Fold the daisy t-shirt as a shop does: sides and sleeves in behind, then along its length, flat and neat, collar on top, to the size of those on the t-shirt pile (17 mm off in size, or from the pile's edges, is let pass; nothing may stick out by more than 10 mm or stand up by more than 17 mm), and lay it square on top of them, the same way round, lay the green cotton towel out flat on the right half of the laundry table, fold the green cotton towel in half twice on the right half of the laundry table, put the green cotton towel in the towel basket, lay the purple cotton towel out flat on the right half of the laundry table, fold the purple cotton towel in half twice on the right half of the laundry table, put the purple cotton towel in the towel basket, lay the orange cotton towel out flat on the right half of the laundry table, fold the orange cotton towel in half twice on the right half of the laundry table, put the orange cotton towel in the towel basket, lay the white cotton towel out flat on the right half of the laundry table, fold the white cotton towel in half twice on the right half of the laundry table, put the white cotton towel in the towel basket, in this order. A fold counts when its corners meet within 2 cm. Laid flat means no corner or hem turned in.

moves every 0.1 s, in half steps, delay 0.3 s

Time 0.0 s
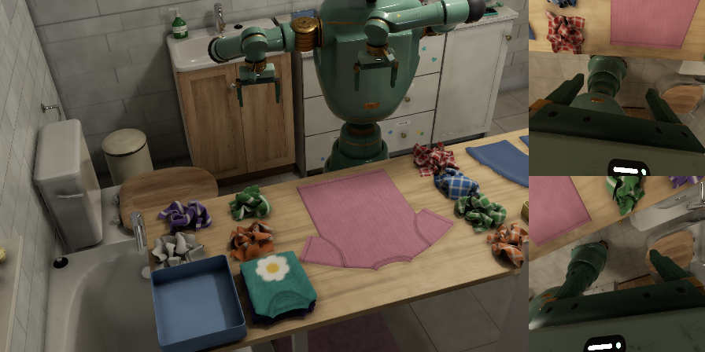C537 R478727644500600500400500492110e446703701 L575727657500600500400500492110e647666665

hold
B501497501
B505488505
R498500501 B510476511
B514465516
B518455519
L498498501 B521448522
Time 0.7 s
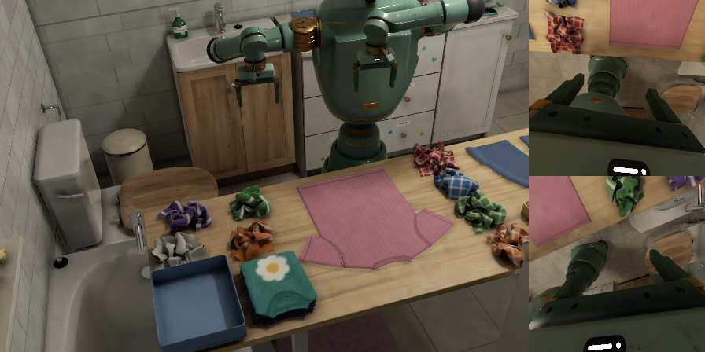C537 R477726642500600500400500491110e445703699 L574727656499600500400499491110e646666664

B523443525
B524441526
B524442526
B523444524
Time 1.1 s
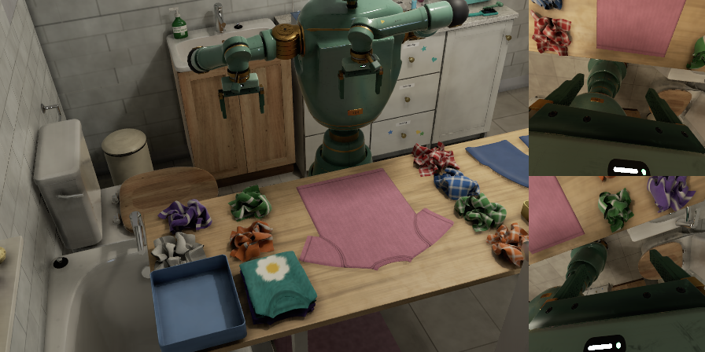C537 R464727626500600500401500485110e430703683 L559727646500600500401500485110e632666659

B520450521
B517459518
B513468514
B507481508
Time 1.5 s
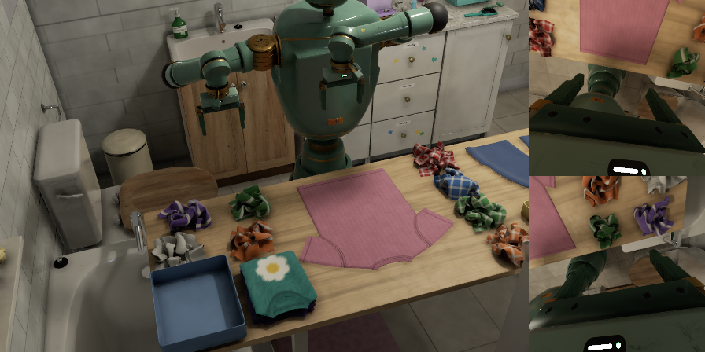C537 R449727605500600500403500478110e411703659 L543727632500600500403500478110e615666651

B503492504
hold
hold
hold
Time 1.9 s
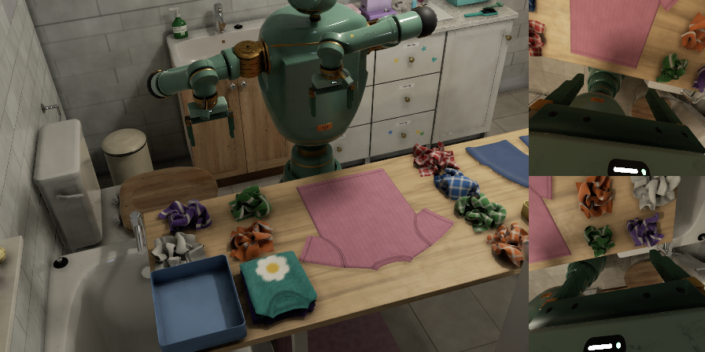C537 R443727595500600501403500474110e402703646 L536727625500600500403500474110e606666645

hold
hold
hold
R501500502 L501500502
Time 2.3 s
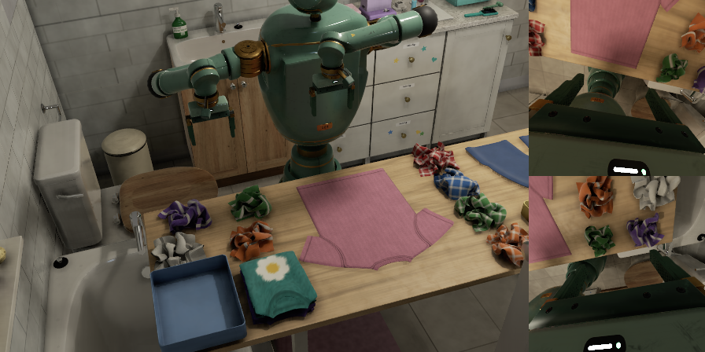C537 R443727595500600500403500474110e401703645 L536727625500600500403500474110e605666645

R500510500e500506500 L500510500e497498503
R499526498e499520498 L499526498e495502505
R501542498e498534499 L501542498e497514503
R502552499502500499500e498540501 L502552499e497526497
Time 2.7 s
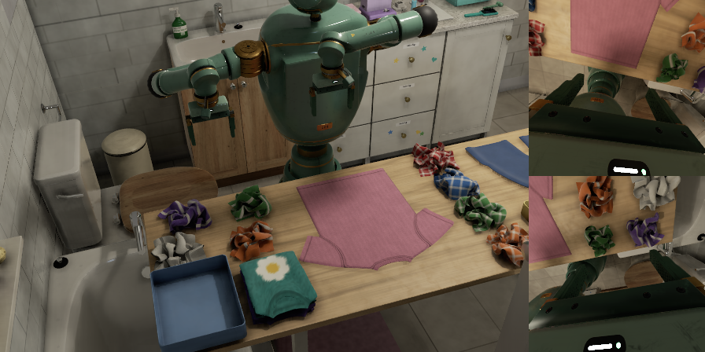C537 R443727595500600500403500474110e401703645 L536727625500600500403500474110e605666645

R500552500e496540501 L502552499502500499500e498530494
R498548501e496540501 L500546500e498530494
R501544502e498542499 L501542502e500532494
R501540502e499544498 L501540502e502532493
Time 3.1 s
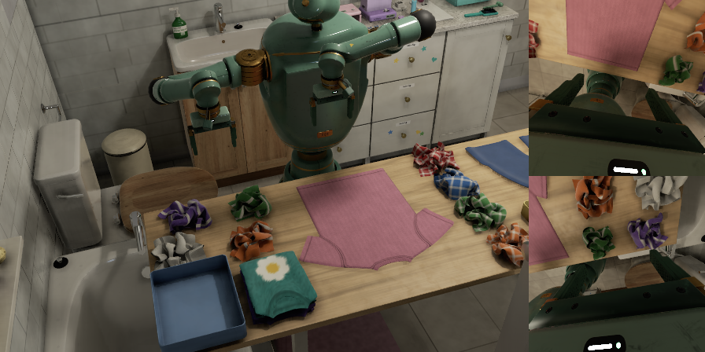C537 R444737595500600501403500474110e401709645 L536737625500600500403500474110e605669645

R501538502e499542498 L501538502e501528496
R499540502e498542499 L499540502e499528496
R499530502498500501500e499540498 L499532502498500501500e499526498
R501516502e499528498 L499516504e501514502
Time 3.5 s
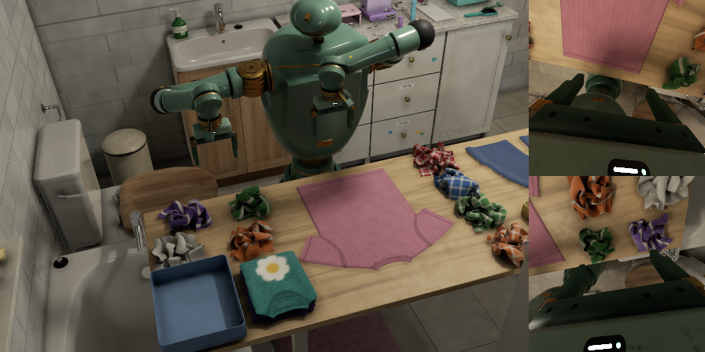C537 R443747595500600501403500474110e400718645 L536747625500600501403500474110e604676644

R501504504e500512500 Le499500504
R499498504
hold
hold
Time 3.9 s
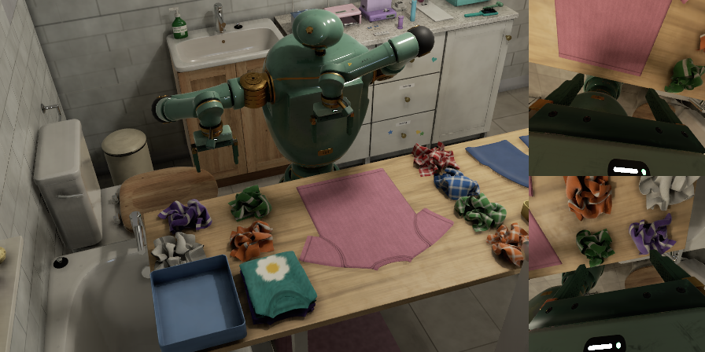C537 R443752595500600500403500474110e400726645 L536752625500600500403500474110e604681644

hold
R523502508500500500460 L515502494500500500460
R546506516500500500460 L529504486500500500460
R573510523500500500460 L546512479500500500460
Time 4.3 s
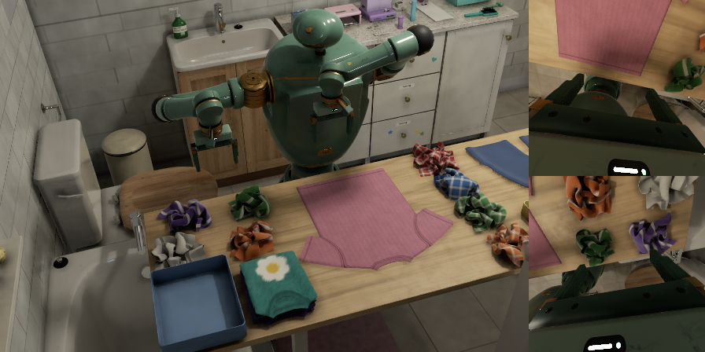C537 R443752595500600500403500474110e400726645 L536752625500600500403500474110e604680644

R589514529500500500476 L557516474500500500476
R595516534e527498447 L563516472
R593516534e532490445 L562514470
R592514532500500500500e539486439 L560514469498500501500
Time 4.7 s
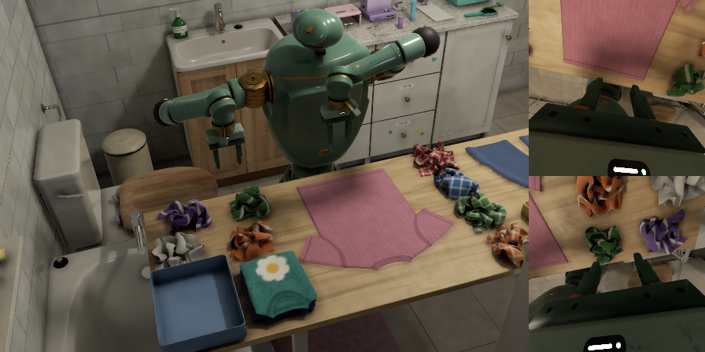C537 R455754599499600500403499474046e402728641 L543754622500600500403500474046e609682644

R592512532 L560516469
R592512532 L562518470
R595512534 L563520472500500500500
R597516533 L561520473
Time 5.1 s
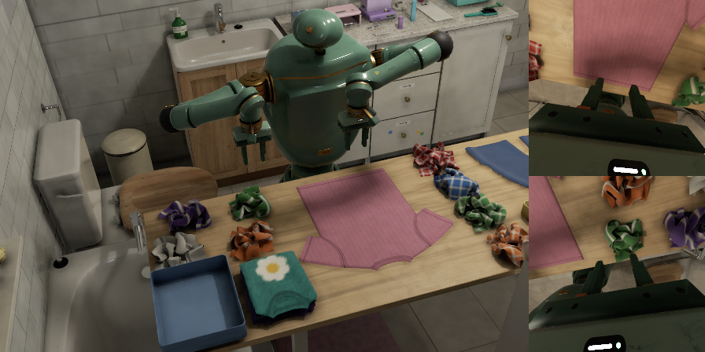C537 R474757605498600500403498474045e409726628 L556757615499600500403499474046e620687645

R596518531 L561520473
R596518531500500500500e600498435 L560518471500502500500
R595516536e606502441 L558516469
R596518538e609504451 L556518470498500501500
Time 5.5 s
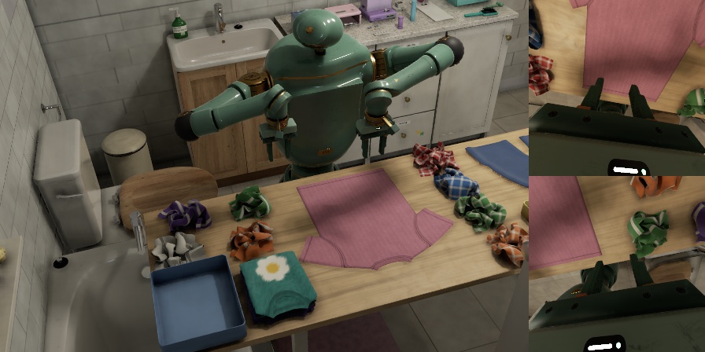C537 R494761612498600500403498474045e423724612 L570761608499600500403499474046e629692646

R596520538e608494462 L556520470
R595524536e611490473 L555522472
R597526533499502498500e609498480 L556524470501500502500
R595526534e609508488 L556524470
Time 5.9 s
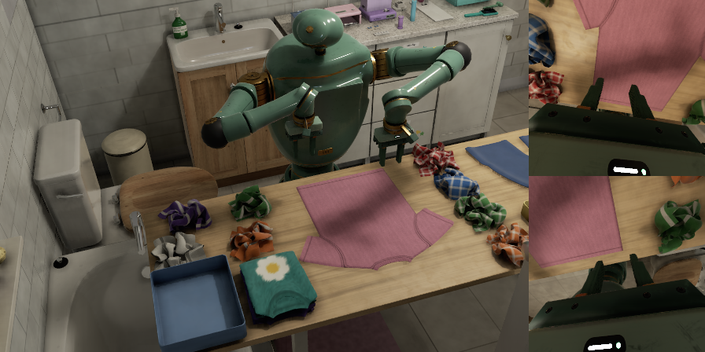C537 R515765619497600500403497475045e446724599 L582766601498600500403498475046e636698648

R592524532499500498500e605514496 L555524468498500501500
R592528532e605518504 L557526465
R595532534500500500500e605526510 L555530466498500501500
R594536532e600530518 L553532467
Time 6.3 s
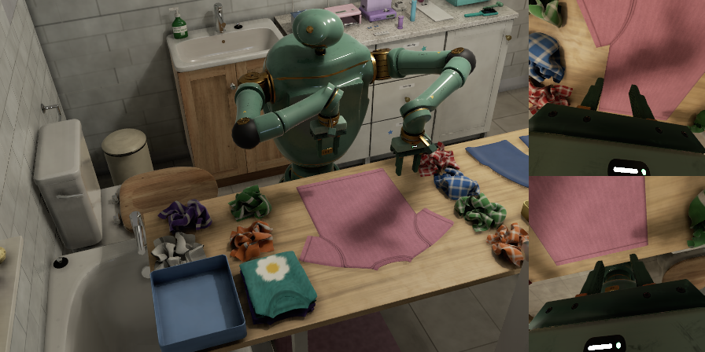C537 R535770626497600500403497475045e469723595 L594771594497600500403497475046e641705649

R590536531e589532523 L551536467
R586540532e585534528 L549538468498500501500
R583542531499500498500e580538534 L548542470
R585546528e577542539 L548546472
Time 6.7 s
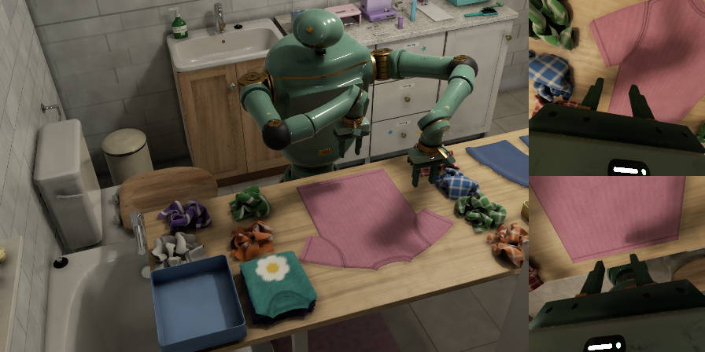C537 R554777633496600500403496475045e492727596 L606778587496600500403496475046e644711649

R585550528e574544544 L548550472
R581556529499500498500e567548548 L544556471498500501500
R570562528e558550550 L535560469
R548558522499500498500e538546539 L523556477498500501500
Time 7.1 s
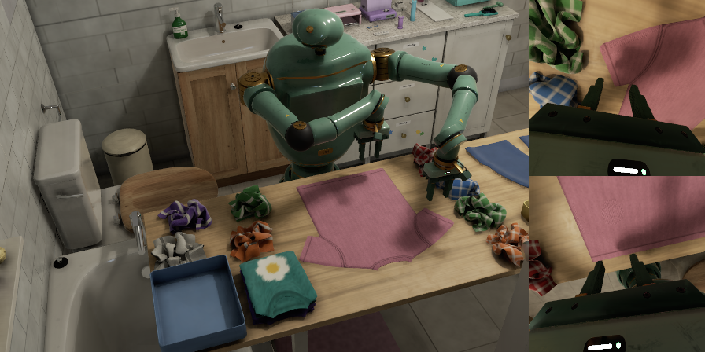C537 R572787639495600500403495475045e510734603 L616787580496600499403496475046e644719648

R525546514e519536524 L509544487
R510526506e510522512 L500524494
hold
hold
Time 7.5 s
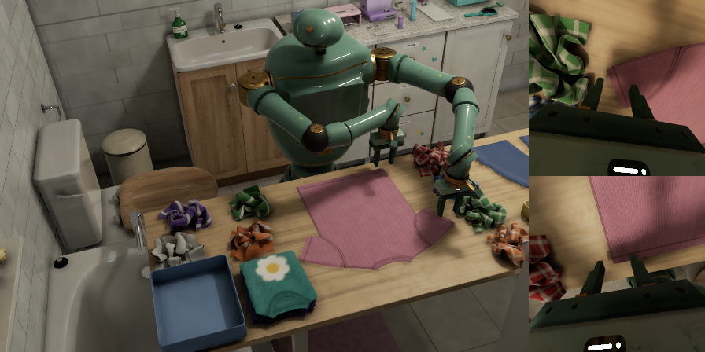C537 R585799644495600500403495475045e522744613 L623800575495600499403495475046e641727644

R500500500500500500500
L500500500
hold
hold
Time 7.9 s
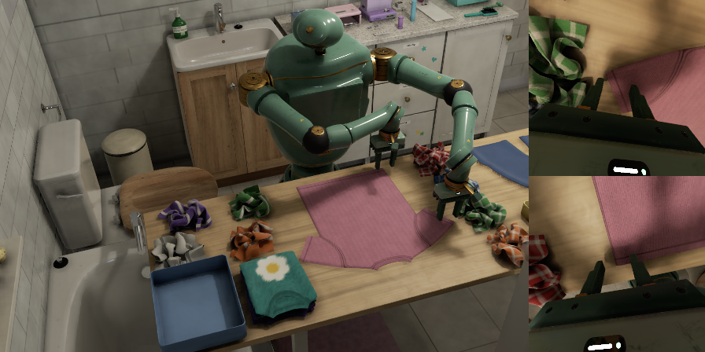C537 R586801644496600499403495475045e523747614 L623802574495600499403495475046e641729644

R499504502 L501504502
R499510504 L502510501
R497514505 L503514503
R497516503498500501500 L501516504
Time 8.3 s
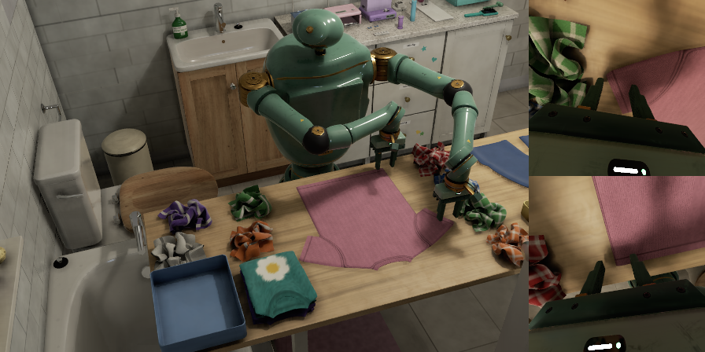C537 R586801644495600499403495475045e523747615 L623802574495600498403495475046e641730644

R497518503 L501518502
R499520502 L502518499
R499516502 L504514499
R499510502 L502510501
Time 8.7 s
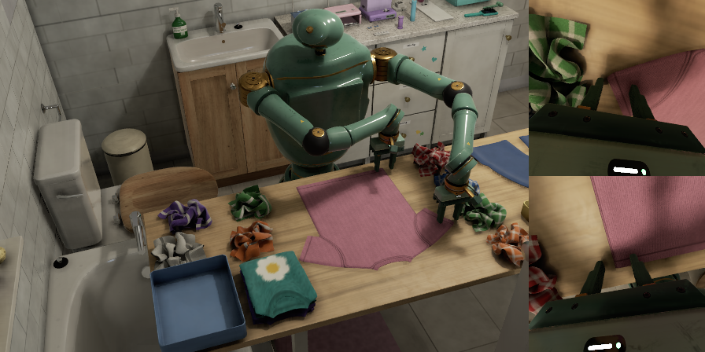C537 R585805645495600499403495475045e523748615 L624805575495600499403495475046e641731644

hold
R498506501
hold
hold
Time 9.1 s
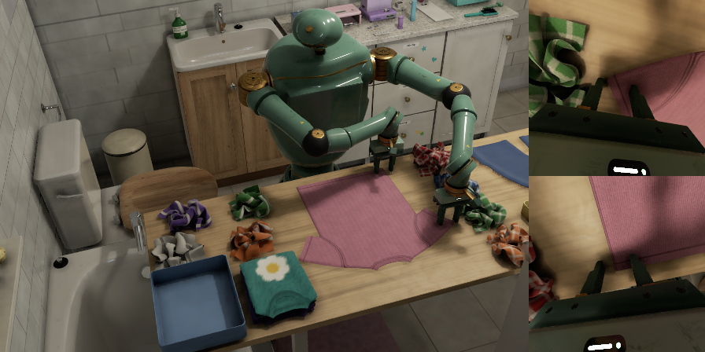C537 R585807645495600498403495475045e523750616 L624807574495600498403495475046e640733643

R496504501501500502497 L500506500501500502497
R494500500501500502508 L498504501
R491500498501498502497 L492504500501500502497
R489500497 L489504499
R489500497 L487504497501500502497
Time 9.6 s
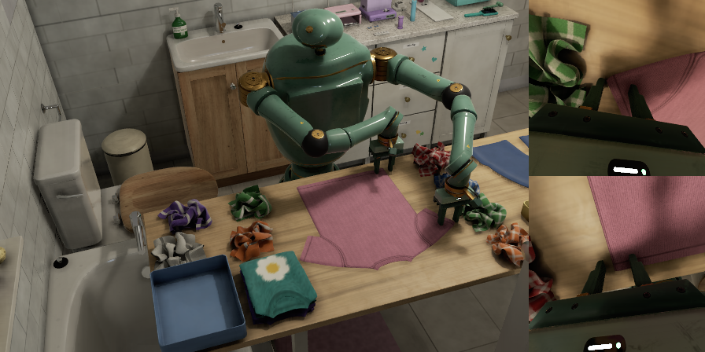C537 R585807645495600499403495475043e522750615 L624807574495600499403495475043e640733643

R491498496500500500497 L485504498
R491498496 L487504497500500500497
R489500497500500500497 L487504497
R489500497 L487504497501500502497
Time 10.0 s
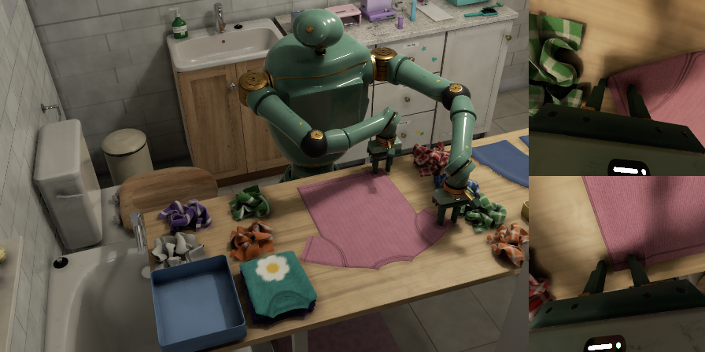C537 R583807645495600499403495475036e521750614 L623807574495600499403495475038e640733643

R489500499500502500497 L487504499
L492504500500500500497
R498500501500500500497
L499504502500500500497
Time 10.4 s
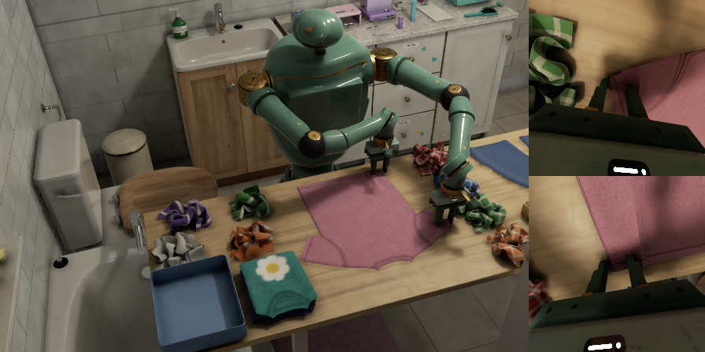C537 R581807644495600499403495475030e519750612 L621807573495600499403495474032e638733642

R500500500500500500497
L501504502500500500497
R500500500500500500497
L501504502500500500497
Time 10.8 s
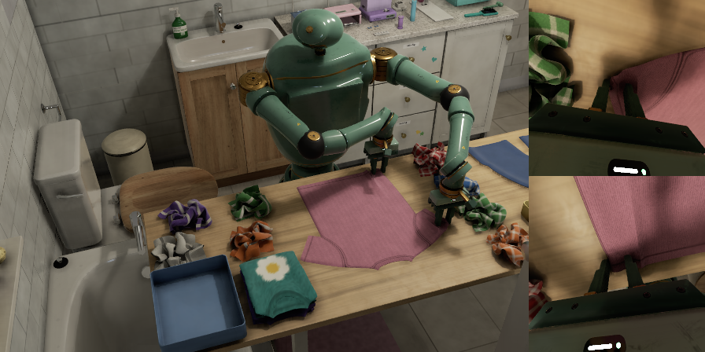C537 R580807644495600499403495475024e519750612 L620807573495600499403495475026e638733642

R500500500500500500497
L501506502502500499497
R500500500500500500497
L501504504499500498497
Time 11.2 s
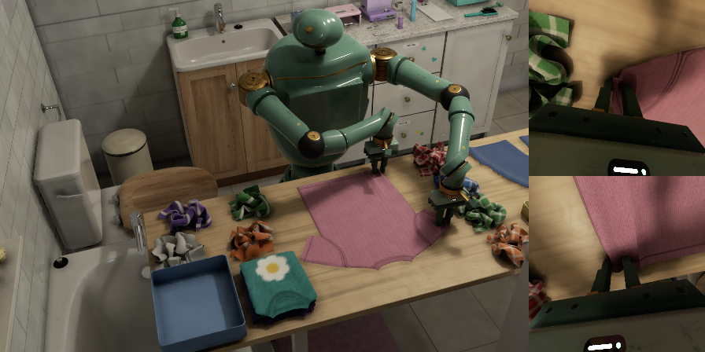C537 R580807644495600499403495475019e519750612 L620807573494600498403494475020e639733642

R500500500500500500497
L501506502502500499497
R500500500500500500497 L501506502
L501506502502500499497
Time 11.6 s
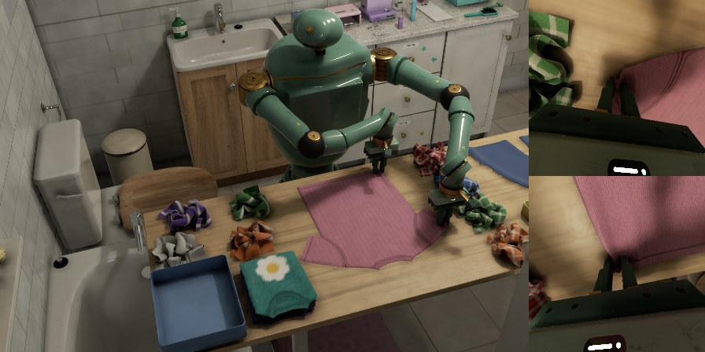C537 R580807644495600499403495475013e519750612 L620807573495600498403494475015e639733642

R500502500500500500497
L502506501500500500497
R501500502500500500497
hold
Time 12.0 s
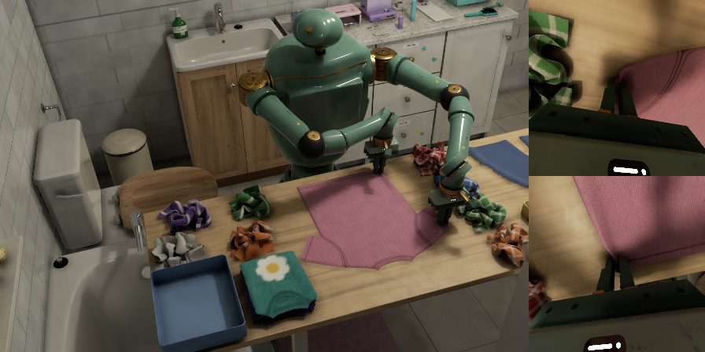C537 R580807644495600499403495475005e519750612 L620807573494600499403494475008e638733642

hold
hold
R500496500 L501492502499500498497
R498490501499500498505e498502499 L498476501
R496484501 L492454500
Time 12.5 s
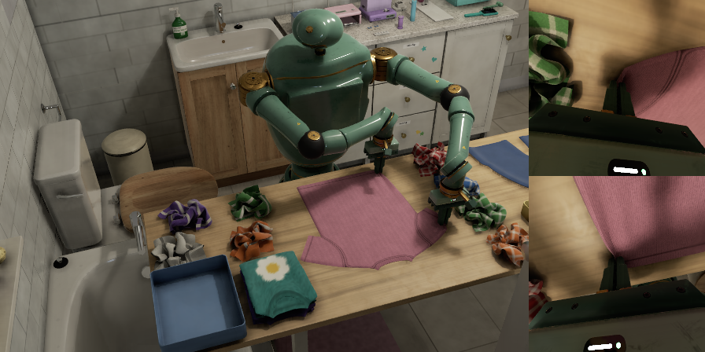C537 R580807644495600499403495475002e519750612 L620807573494600499403494475004e638733642

R494480502501500498500 L485440498499500498505
R491478498503500497500 L478440494498500499500
R489478497503500495500 L470446490498500499500
R487478497502500493500 L463450487498500499500
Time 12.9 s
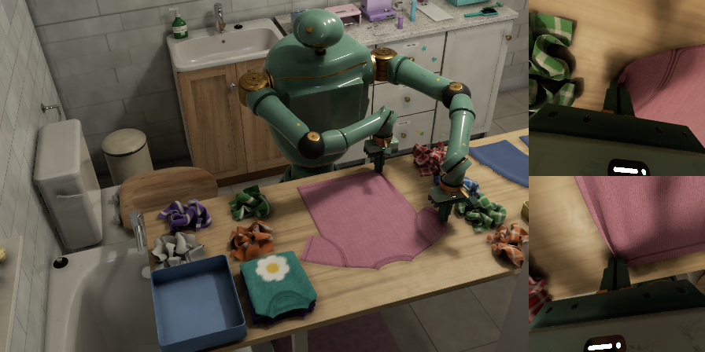C537 R580804644496600499403496475002e518749611 L619801573495600498403495475003e639728642

R485478498504500493500 L459456489498500499500
R482480497505500495500 L457460489495500497500
R482484495504500493500 L455462488495500497500e478470489
R482486495504500493500 L451464487495500497500
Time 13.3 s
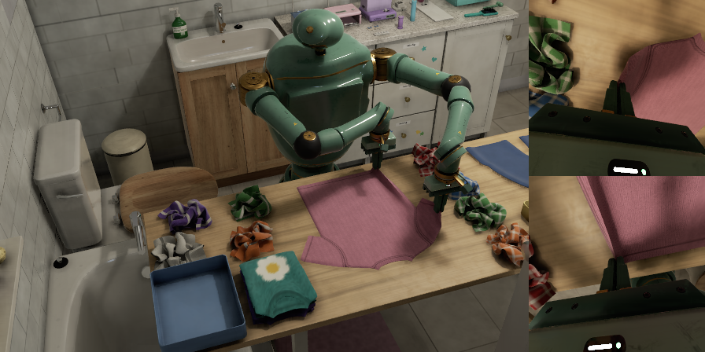C537 R578800644500600500403500475002e515747609 L613790571496600496403495475003e637724641

R480488495506500492500 L444470487495500497500
R480490495506500492500 L442476487493500498500
R478494496506500490500 L442480487493500498500
R478496496506500490500e460522490 L442486485493500498500
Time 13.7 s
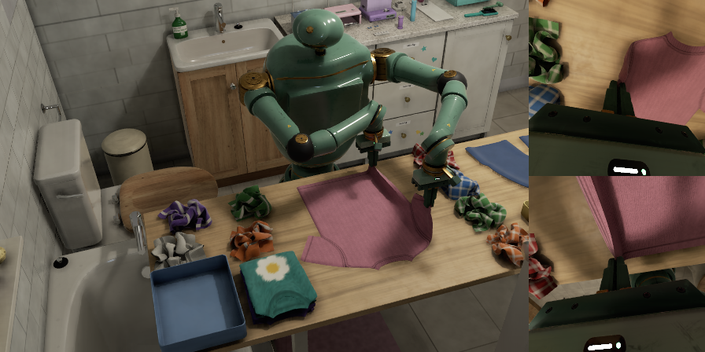C537 R574797643505600504403506475002e509747605 L604782568498600493403496475003e632718638

R476496496506500490500e459524493 L440494486493500498500
R479498498506500490500 L439500484493500498500
R481500497506500490500 L439504484493500498500
R478502496506500492500 L437508484493500498500
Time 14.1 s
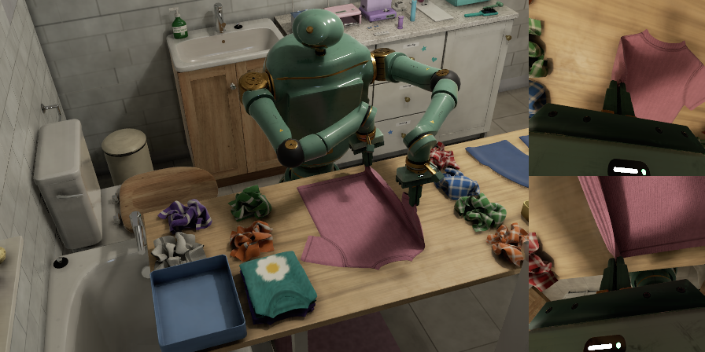C537 R570795642512599508404514475002e501750602 L591778565500599489403497475003e625715635

R478502494506500492500 L437514484493500496500
R480504495506500490500 L442520485493500496500
R482508497504500491500 L448526485
R484510496504500493500 L454534486495500497500
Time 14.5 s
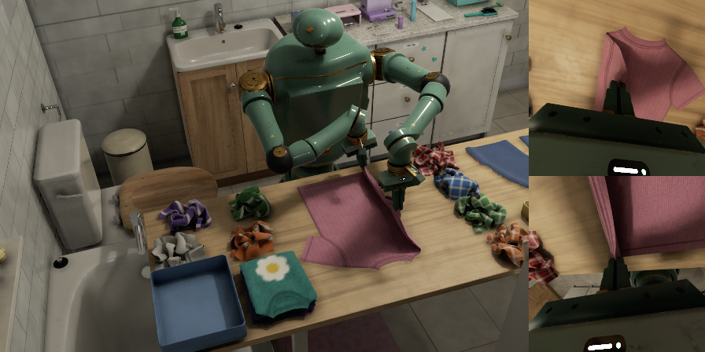C537 R565795641519597512405522476002e492754601 L578779562502599484403498475003e616715631

R484512496504500493500 L457540487495500497500
R485514498504500493500 L459546489493500498500
R489516499505500495500 L462550492
R494518500503500495500 L471552494496500499500
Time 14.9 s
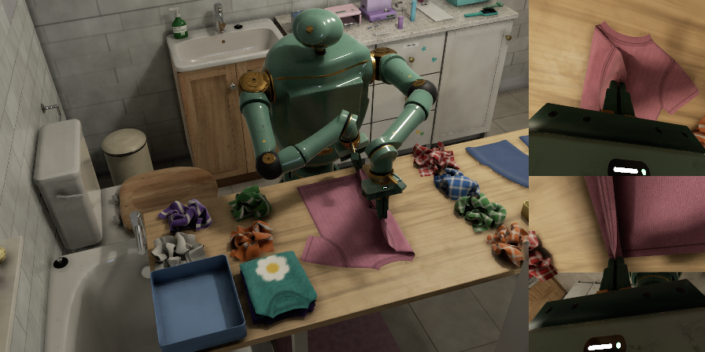C537 R561797639525596515407528477002e484759601 L567785559504598481403499475003e606719628

R496520501e485528513 L480552495e472528495
R496516501 L489544499
R498510501 L495530504
R499506502 L499516504
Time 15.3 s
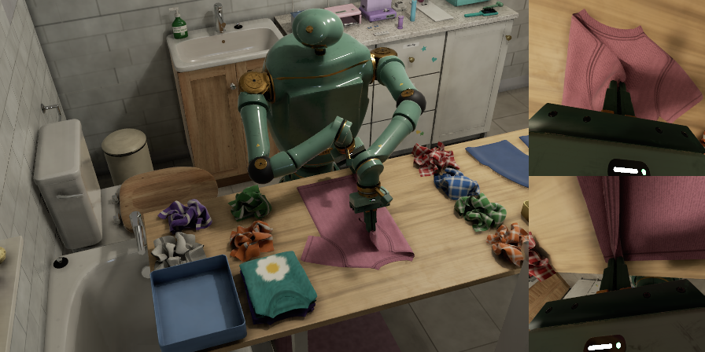C537 R559800639530594518408533478002e477765603 L559796557505597478403500474003e598726626

hold
hold
hold
hold
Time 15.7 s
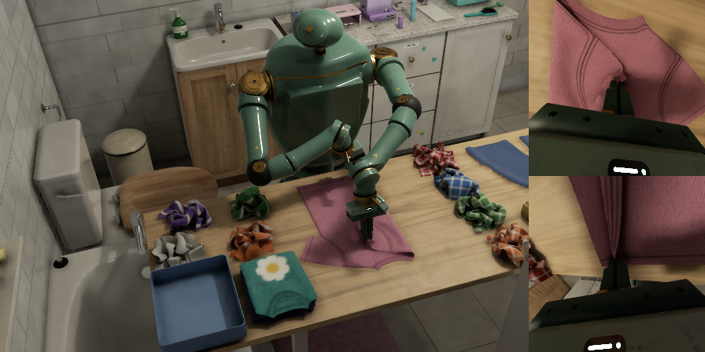C537 R558803639530594518408534478002e476768605 L557803557506597477403499475003e596730625

hold
R501498502501500498500 L500496500
hold
R500500500500500500500
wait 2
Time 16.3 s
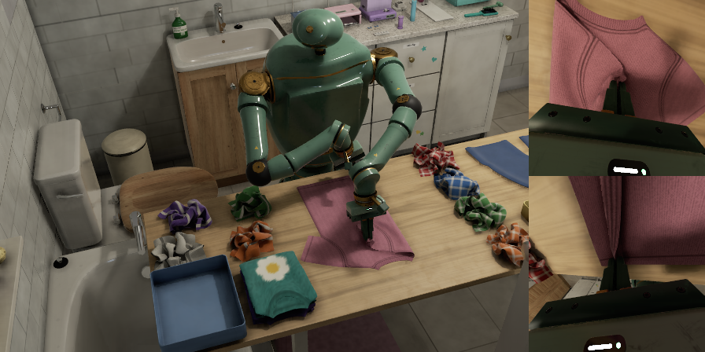C537 R558803639531593518409535478002e476768605 L557803557505597477403499475003e596730625

hold
R503494503501500502500 L505484503
R505492503499500504500 L514470506502500499500
R510488506498500507500 L527456509506500500500
R512486507498500507500 L538448510509500502500
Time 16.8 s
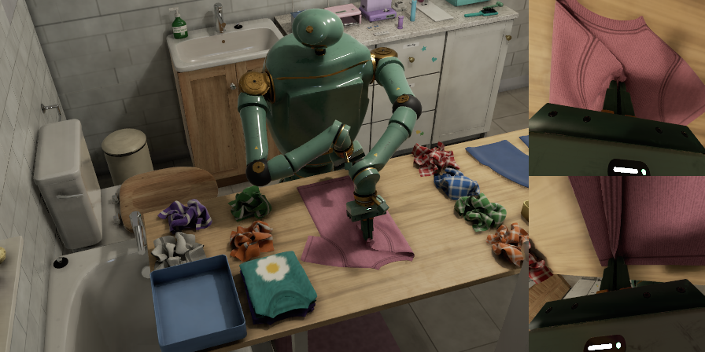C537 R558803639531593518409534478002e476768605 L557803557505597477403499475003e596730625

R514486506496498507500 L547448512507500502500
R514486506498498509500 L552458515507500502500
R516486506498500509500 L556464515509500502500
R518488503496500509500 L559466517509500502500
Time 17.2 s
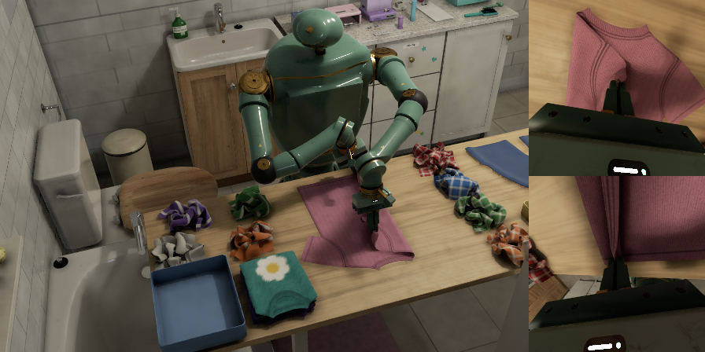C537 R560801640527595517407530478002e481764603 L563794558505598480403500475003e601725626

R518492505496500509500 L559472517507500502500
R519492507498500509500 L561476516506500500500e540480516
R518492505498500509500 L563478518506500500500
R518494505498500509500 L564482520507500502500
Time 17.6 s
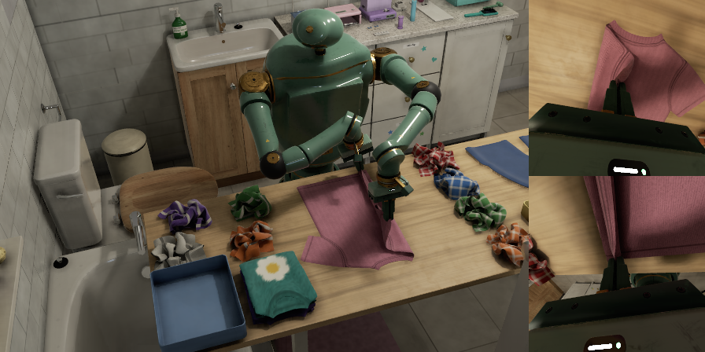C537 R564798640520597515406523477002e489758602 L574786561503599485403499475003e612720629

R521498507496500507500 L564490520507500502500
R521502507496500507500 L564498520509500502500
R521506507496500507500 L562510520508500500500
R520508505495500505500e531502514 L561520518506500500500
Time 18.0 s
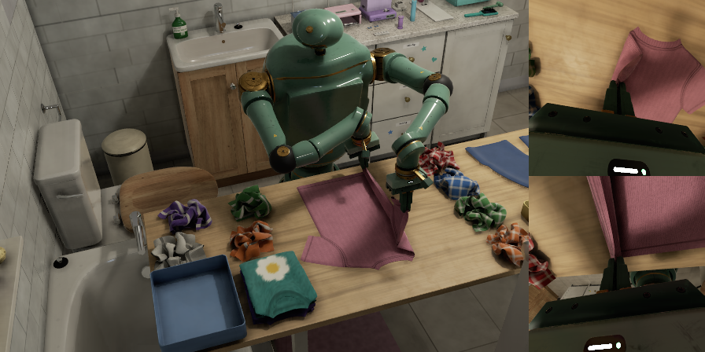C537 R568797641513598514404516476002e497754602 L588782564502599489403499475003e621717633

R522510504495498505500 L561530518506500500500
R520512505 L556536515506500500500
R512510505498500501500 L539540512505500496500
R503506503499502496500 L517540508504500493500
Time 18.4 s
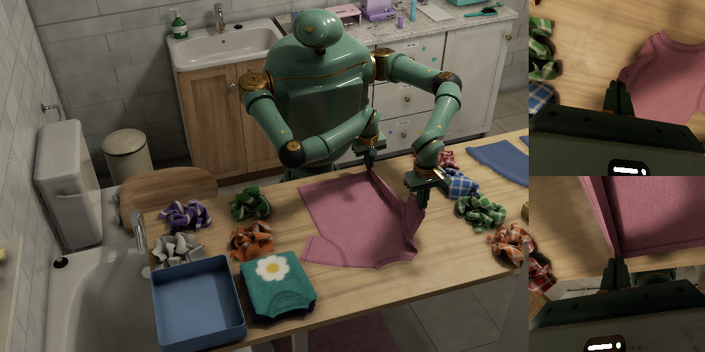C537 R572798643508599511404510476002e504752604 L601784568501600495403500475003e629718637

R492500500502502493500 L481530499501500487500
R481496499505500488500 L451520489496500487500
R477496498507500488500 L437514484496500485500
R476498496507500490500 L437510482494500487500
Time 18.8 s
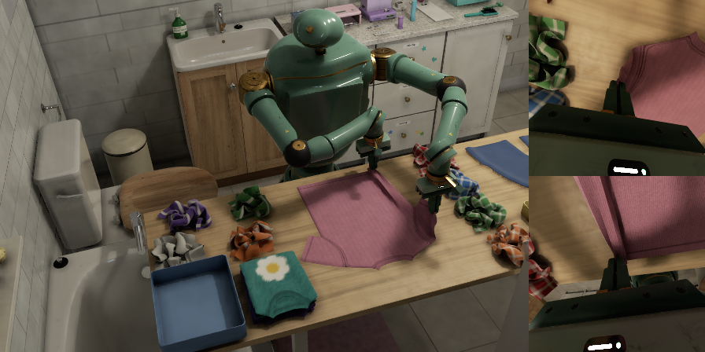C537 R575800643507599510403509476002e507753606 L610792570503600499403503475003e632723638

R480500495506500490500 L437506482493500490500e448494477
R481502497504500491500 L437504484492500492500e451492480
R478502496504500491500 L433500483490500494500
R478502494504500491500 L433500481489502497500
